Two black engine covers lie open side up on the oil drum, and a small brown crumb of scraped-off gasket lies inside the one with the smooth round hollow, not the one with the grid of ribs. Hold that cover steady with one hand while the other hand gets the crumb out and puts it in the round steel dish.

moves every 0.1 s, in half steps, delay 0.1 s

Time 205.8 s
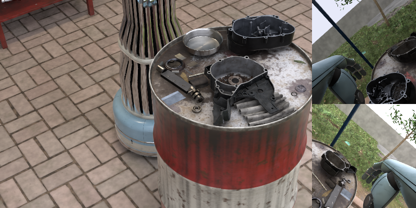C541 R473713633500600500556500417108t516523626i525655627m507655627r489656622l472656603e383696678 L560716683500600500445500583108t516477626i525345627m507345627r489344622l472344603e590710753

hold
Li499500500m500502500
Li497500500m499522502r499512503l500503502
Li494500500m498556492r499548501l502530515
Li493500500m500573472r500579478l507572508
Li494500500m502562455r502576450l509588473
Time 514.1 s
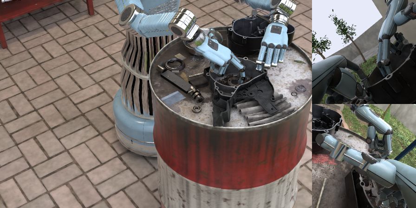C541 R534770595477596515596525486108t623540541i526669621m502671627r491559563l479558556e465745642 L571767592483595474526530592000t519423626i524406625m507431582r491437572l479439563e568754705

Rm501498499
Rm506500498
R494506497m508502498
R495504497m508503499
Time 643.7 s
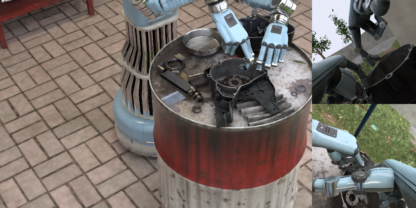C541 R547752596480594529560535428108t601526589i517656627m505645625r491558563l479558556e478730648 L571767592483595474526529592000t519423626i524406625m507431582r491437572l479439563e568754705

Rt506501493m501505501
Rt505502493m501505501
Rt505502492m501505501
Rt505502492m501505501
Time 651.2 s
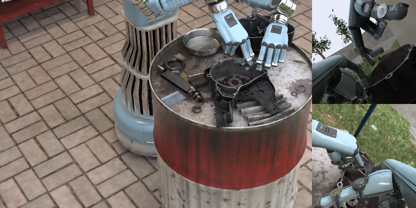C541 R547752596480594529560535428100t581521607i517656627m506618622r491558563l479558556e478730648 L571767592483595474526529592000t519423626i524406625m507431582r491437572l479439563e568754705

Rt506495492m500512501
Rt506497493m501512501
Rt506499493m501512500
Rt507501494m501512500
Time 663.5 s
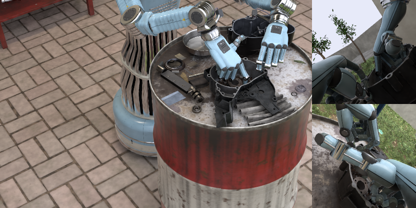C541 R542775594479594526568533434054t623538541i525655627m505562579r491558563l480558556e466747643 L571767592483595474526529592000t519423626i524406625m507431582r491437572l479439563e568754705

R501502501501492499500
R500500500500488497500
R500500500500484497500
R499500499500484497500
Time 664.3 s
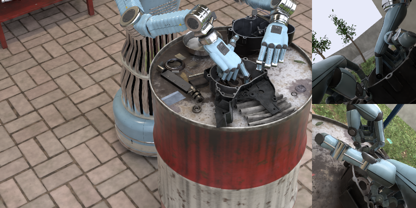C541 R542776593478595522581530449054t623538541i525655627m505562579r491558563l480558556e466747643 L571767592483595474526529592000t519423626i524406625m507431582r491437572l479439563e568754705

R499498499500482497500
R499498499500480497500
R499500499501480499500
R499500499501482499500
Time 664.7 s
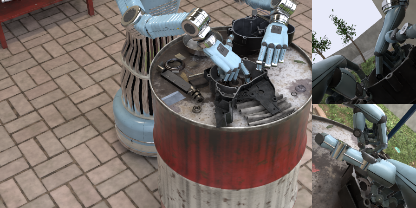C541 R542776592477595520588529462054t623538541i525655627m505562579r491558563l480558556e468746643 L571767592483595474526529592000t519423626i524406625m507431582r491437572l479439563e568754705

R500500500500488497500
R500500500
hold
hold
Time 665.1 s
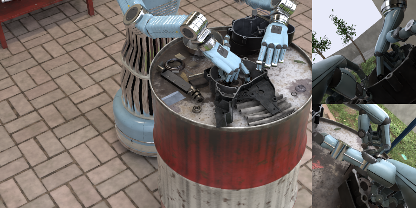C541 R542776592477596518591528469054t623538541i525655627m505562579r491558563l480558556e469745643 L571767592483595474526529592000t519423626i524406625m507431582r491437572l479439563e568754705

hold
R501476501500512503500
R504454502498524504500
R505444506498528504500
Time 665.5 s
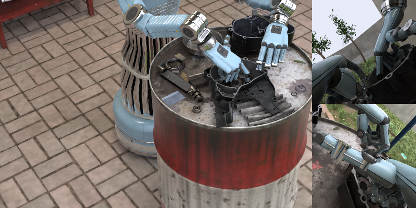C541 R542773592477595520588529463054t623538541i525655627m505562579r491558563l480558556e469743643 L572767592483595475526529592000t519423626i524406625m507431582r491437572l479439563e568754705

R507448507500530506500
R508450509498532507500
R511452509498530507500
R514454509500530506500
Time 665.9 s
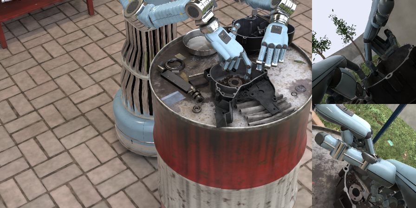C541 R544761594478595524576532444054t623538541i525655627m505562579r491558563l480558556e472737645 L571767592483595474526529592000t519423626i524406625m507431582r491437572l479439563e568754705

R514458509500528506500
R511464509498524504500
R508474506498518504500
R504486504500510503500
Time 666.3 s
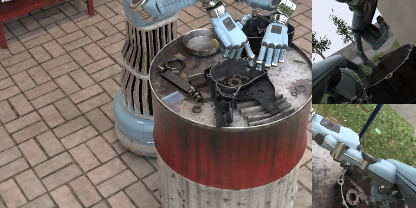C541 R546753596480594528562534430054t623538541i525655627m505562579r491558563l480558556e478730647 L571767592483595474526529592000t519423626i524406625m507431582r491437572l479439563e568754705

R501494501
hold
hold
hold
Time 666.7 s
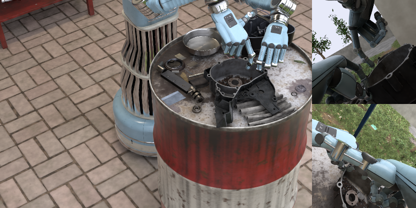C541 R547752596480594529560535428054t623538541i525655627m505562579r491558563l480558556e478730648 L571767592483595474526529592000t519423626i524406625m507431582r491437572l479439563e568754705

Ri501494501
Ri502487504
Ri502487504
Ri501487503
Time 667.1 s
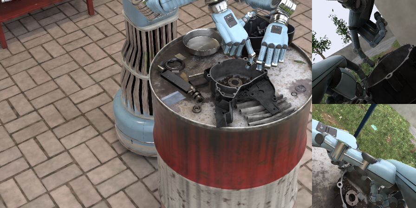C541 R547752596480594529560535428050t623538541i526647630m505562579r491558563l480558556e478730648 L571767592483595474526529592000t519423626i524406625m507431582r491437572l479439563e568754705

Ri499487503
Ri499489501
Ri499492500
Ri500495499
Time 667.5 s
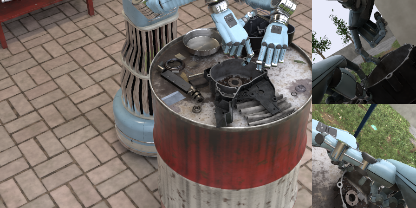C541 R547752596480594529560535428042t623538541i526631633m505562579r491558563l480558556e478730648 L571767592483595474526529592000t519423626i524406625m507431582r491437572l479439563e568754705

Ri500495499
Ri500495499
hold
Ri500496499
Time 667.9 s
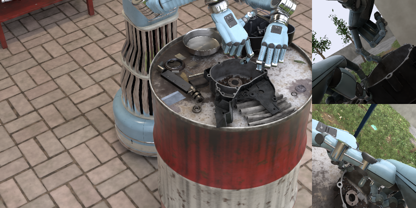C541 R547752596480594529560535428039t623538541i526624631m505562579r491558563l480558556e478730648 L571767592483595474526529592000t519423626i524406625m507431582r491437572l479439563e568754705

Ri500497498
Ri499497498
Ri499497498
Ri499496498
hold
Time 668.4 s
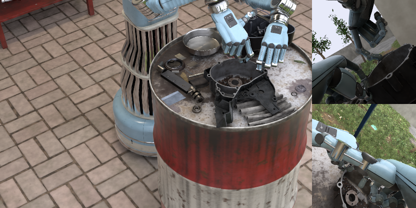C541 R547752596480594529560535428036t623538541i525619628m505562579r491558563l480558556e478730648 L571767592483595474526529592000t519423626i524406625m507431582r491437572l479439563e568754705

Ri500498499e494494500
R500502497497492497500
R499506493495484491500
R498510491495482488500
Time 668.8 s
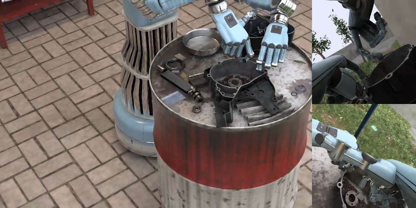C541 R547753595480594526564533430035t623538541i525617627m505562579r491558563l480558556e475731646 L571767592483595474526529592000t519423626i524406625m507431582r491437572l479439563e568754705

R498512491496480487500
R499510490496478487500
R499510490495478488500
R498510491494480487500
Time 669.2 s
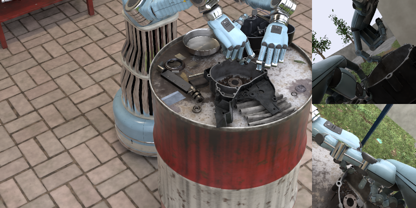C541 R547755592485597521576524440035t623538541i525617627m505562579r491558563l480558556e470736644 L571767592483595474526529592000t519423626i524406625m507431582r491437572l479439563e568754705

R496512490494480487500
R498512489495480488500
R499510490495480488500
R498512491496478487500
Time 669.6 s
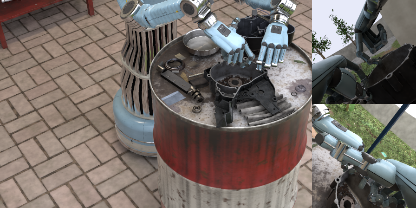C541 R547758590492599514587514452035t623538541i525617627m505562579r491558563l480558556e466741643 L572767592483595474526529592000t519423626i524406625m507431582r491437572l479439563e568754705

R498516491496478487500
R502522493496480487500
R503524497498480486500
R503526497498480486500
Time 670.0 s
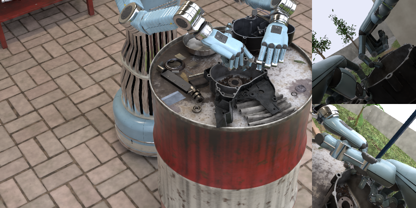C541 R547762588499599511594504467035t623538541i525617627m505562579r491558563l480558556e465745642 L572767592483595474526529592000t519423626i524406625m507431582r491437572l479439563e568754705

R502528496498480486500
R503532497499480487500
R504534499499480487500
R513544502499482490500
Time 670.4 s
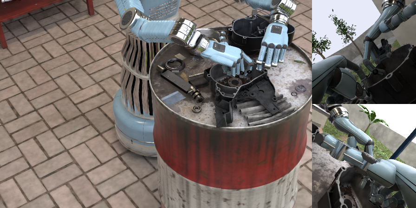C541 R548769587508599510598494482035t623538541i525617627m505562579r491558563l480558556e467749643 L571767592483595474526529592000t519423626i524406625m507431582r491437572l479439563e568754705

R519554507500486494500
R518544508501490501500
R510524508501494507500
R505508506501496507500
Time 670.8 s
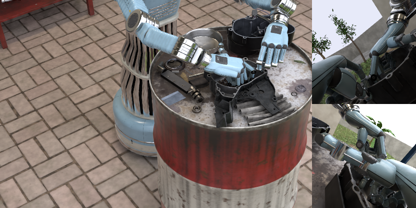C541 R552778588510599512599491492035t623538541i525617627m505562579r491558563l480558556e473749645 L572767592483595474526529592000t519423626i524406625m507431582r491437572l479439563e568754705

hold
hold
R499498501499502501500
hold
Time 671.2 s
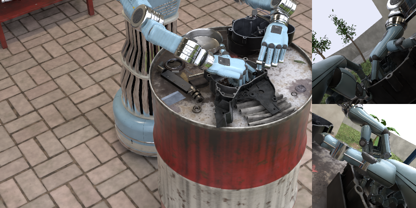C541 R552779589507599512600493493035t623538541i525617627m505562579r491558563l480558556e475748645 L571767592483595474526529592000t519423626i524406625m507431582r491437572l479439563e568754705

hold
R500500500
R500502500
R500502503
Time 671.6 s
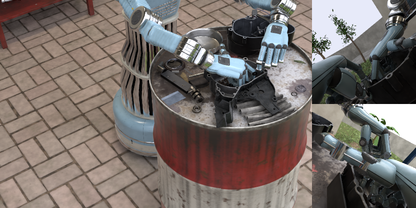C541 R552779589507599512600494493035t623538541i525617627m505562579r491558563l480558556e474748645 L571767592483595474526529592000t519423626i524406625m507431582r491437572l479439563e568754705

R500502503
R497502500
hold
R497500503
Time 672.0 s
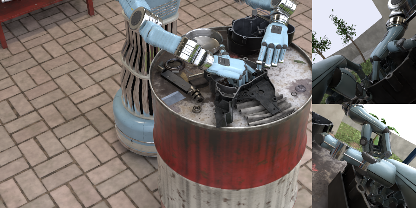C541 R552780589507599512600494493035t623538541i525617627m505562579r491558563l480558556e474749645 L571767592483595474526529592000t519423626i524406625m507431582r491437572l479439563e568754705

R497500503
R496500501
R497498500
R497498500
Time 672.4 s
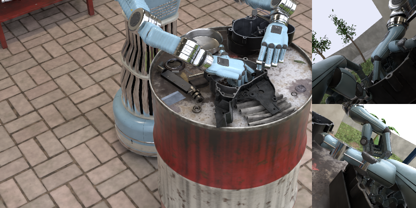C541 R551780589507599512600494493035t623538541i525617627m505562579r491558563l480558556e473750645 L571767592483595474526529592000t519423626i524406625m507431582r491437572l479439563e568754705

R496498501
hold
hold
R497500500
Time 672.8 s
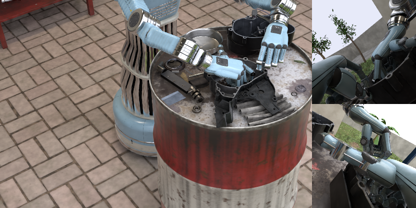C541 R550780589507599512600494493035t623538541i525617627m505562579r491558563l480558556e472750644 L571767592483595474526529592000t519423626i524406625m507431582r491437572l479439563e568754705

R496500501
hold
hold
hold
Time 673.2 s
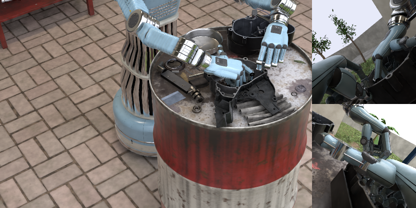C541 R550780589507599512600494493035t623538541i525617627m505562579r491558563l480558556e471751644 L571767592483595474526529592000t519423626i524406625m507431582r491437572l479439563e568754705

R500496500i501500501
R500492500
R501490501
R500490500i499500500
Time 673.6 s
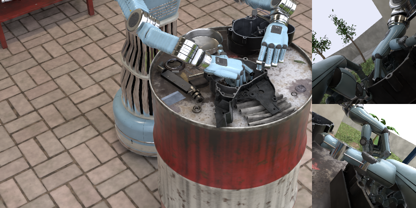C541 R550779589507599512600494493035t623538541i526618628m505562579r491558563l480558556e472750644 L571767592483595474526529592000t519423626i524406625m507431582r491437572l479439563e568754705

R495476494500506494500
R489460494499512490500
R485452495497516497500i500500499
R486452499498520507500
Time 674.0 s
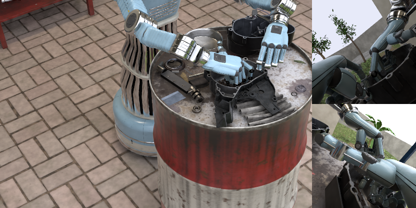C541 R548773587511599511599490487035t623538541i525618628m505562579r491558563l480558556e466752643 L571767592483595474526529592000t519423626i524406625m507431582r491437572l479439563e568754705

R493458504501522513500
R497466506502522514500
R500470506502522514500e495472497
R500472506502520514500
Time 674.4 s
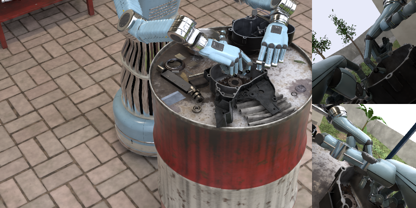C541 R547764588504599510595500470035t623538541i525618627m505562579r491558563l480558556e463748642 L571767592483595474526529592000t519423626i524406625m507431582r491437572l479439563e568754705

R500472503504520513500
R501476504504522513500
R505482506504522513500
R507486505504520513500
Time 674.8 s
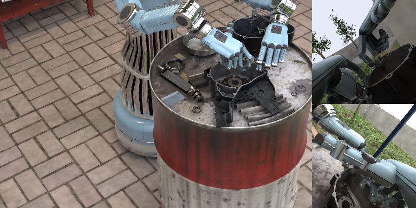C541 R546759589495599513589510455035t623538541i525618627m505562579r491558563l480558556e465742643 L571767592483595474526529592000t519423626i524406625m507431582r491437572l479439563e568754705

R510488505505520514500
R507488505506522513500
R508490506505522512500
R507490505504522513500
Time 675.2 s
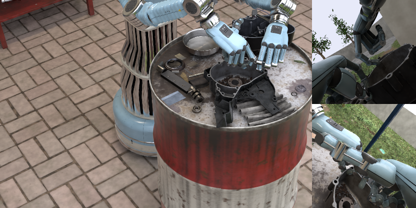C541 R548757590488598519579521442035t623538541i525618627m505562579r491558563l480558556e472736645 L571767592483595474526529592000t519423626i524406625m507431582r491437572l479439563e568754705

R510490505505522514500
R510490505506520513500
R507492505504516510500
R504492504502514509500
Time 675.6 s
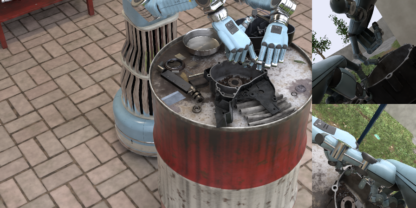C541 R550755591482595525566531432035t623538541i525618627m505562579r491558563l480558556e480729649 L572767592483595474526529592000t519423626i524406625m507431582r491437572l479439563e568754705

hold
hold
R500500500500500500500
R500498500
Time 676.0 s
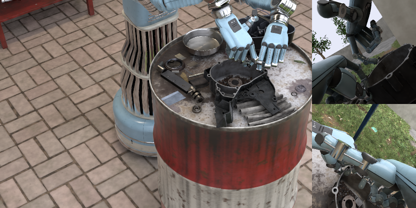C541 R550754591481594527562533429035t623538541i525618627m505562579r491558563l480558556e483727650 L571767592483595474526529592000t519423626i524406625m507431582r491437572l479439563e568754705

hold
hold
Ri500509500
Ri499512500
